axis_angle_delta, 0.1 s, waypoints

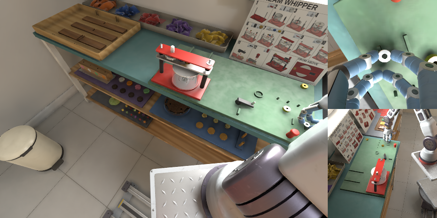R 523 -400 34, 0 0 -100, 83 56 0, 16, tips 19 -12 147, 18 20 147, -18 6 146, -18 -6 146. Head -5 56. Camera 301 184 534, 55 -5 -83, -9 -100 0

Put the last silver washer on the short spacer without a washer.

position: 0.0 0.0 1.0; rotation: -0.27 -0.15 -0.95 0.5; gripper: 0.1; thumb: 0.0 0.7 -0.3; index: 0.0 -1.1 -0.4; middle: 0.0 -0.8 -0.4; ring: 0.0 0.8 -0.4
head: 0.6 0.0
